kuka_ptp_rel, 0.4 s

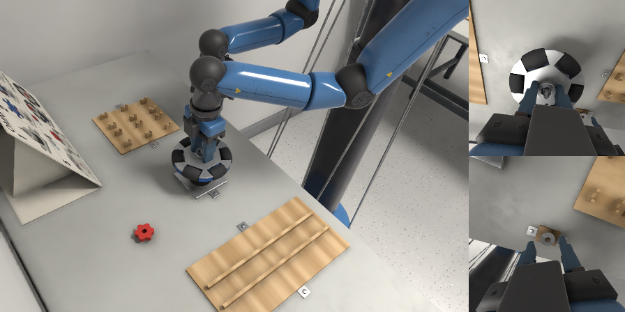R joints 0 -17 111 0 -94 -30, 329 -216 48, 0 0 -100, 50 -86 0, 46. L joints -35 20 79 0 -99 35, 472 -57 104, 0 0 -100, 1 -100 0, 35. Torso joints 829. Base. Camera 908 464 796, -51 -48 -71, -76 64 11

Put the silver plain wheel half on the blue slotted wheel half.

R: PTP_REL {A1 0.30, A2 0.67, A3 -3.77, A4 0.03, A5 3.03, A6 -0.30}
R: GRIP(22.4)
L: PTP_REL {A1 0.03, A2 0.03, A3 -0.16, A4 0.09, A5 0.21, A6 -0.03}
L: GRIP(54.2)
